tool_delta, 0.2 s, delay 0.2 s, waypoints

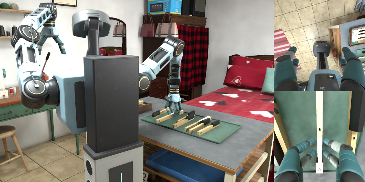R 238 492 1481, 0 100 0, -72 0 69, 19, tips 19 -18 131, 19 18 131, -19 17 131, -19 -17 131. L -463 91 1314, 0 100 0, 83 0 56, 112, tips 19 66 131, 19 -66 131, -19 -66 131, -19 66 131. Base. Camera 520, 0 23 97, 100 0 0

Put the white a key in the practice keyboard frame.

R500500503500500500497t500503500i500498500m500498500r500502500 L500499500500500500500 B500500501
